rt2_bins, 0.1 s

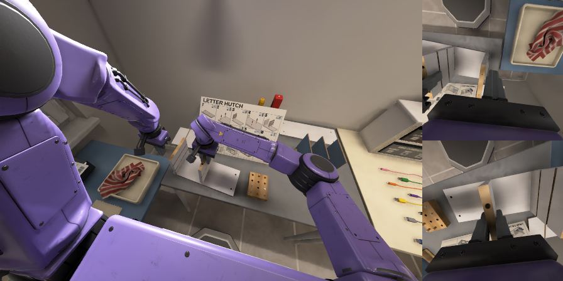R 430 119 147, 0 0 -100, 13 99 0, 19. L 387 295 208, 1 0 -100, 11 99 1, 0. Base. Head 14 52. Camera 123 19 697, 60 15 -79, 24 -97 0

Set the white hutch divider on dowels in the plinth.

0 128 128 128 128 128 128 255 128 128 128 128 128 128 255 128 128 128 128 128
